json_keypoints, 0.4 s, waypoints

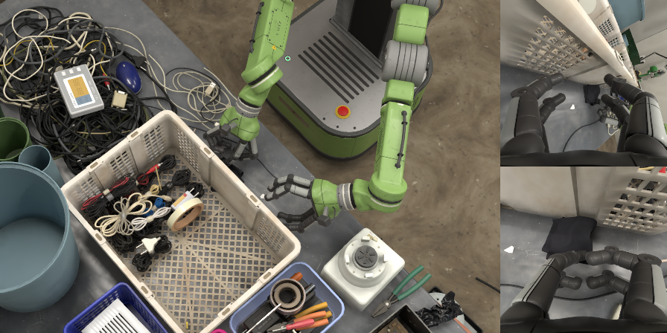R 646 164 15, 60 15 -79, 24 -97 0, 0, tips 0 0 146, 18 11 108, -18 11 108, -18 -11 108. L 650 357 91, 70 -61 -38, -13 -63 77, 60, tips 18 38 147, 18 -38 147, -18 -38 146, -18 38 146. Camera 1145 805 1795, -28 -30 -91, -75 66 1
{"right": {"points": [574.4, 146.4, 109.8, 643.8, 174.0, 15.3, 648.6, 154.6, 15.3], "thumb": [0.2, 0.3, 146.4], "index": [18.4, 11.1, 108.4], "middle": [-18.4, 11.0, 108.3], "ring": [-18.4, -10.9, 107.8]}, "left": {"points": [566.2, 430.1, 136.4, 644.5, 331.9, 121.8, 655.1, 381.6, 60.6], "thumb": [18.3, 37.9, 146.7], "index": [18.4, -37.7, 146.8], "middle": [-18.4, -37.8, 146.2], "ring": [-18.4, 37.7, 146.5]}}

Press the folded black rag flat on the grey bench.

{"right": {"points": [566.9, 144.7, 108.5, 636.1, 172.2, 13.9, 640.9, 152.8, 13.9], "thumb": [0.3, -0.1, 147.4], "index": [18.4, 11.2, 108.3], "middle": [-18.4, 11.1, 108.2], "ring": [-18.4, -11.0, 107.7]}, "left": {"points": [566.3, 430.0, 136.3, 644.6, 331.8, 121.8, 655.2, 381.6, 60.5], "thumb": [18.3, 38.1, 146.7], "index": [18.4, -38.1, 146.8], "middle": [-18.4, -38.1, 146.2], "ring": [-18.4, 38.1, 146.5]}}
